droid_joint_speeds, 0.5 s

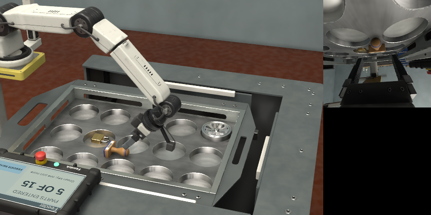R joints 9 77 57 -7 88 -7, 555 -95 71, -68 -1 -73, 1 -100 0, 68. Camera 1084 -1403 1006, -27 82 -50, 95 30 -1

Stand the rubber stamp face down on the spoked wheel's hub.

[0.00, 0.04, 0.06, 0.00, -0.18, 0.02, 0.00]
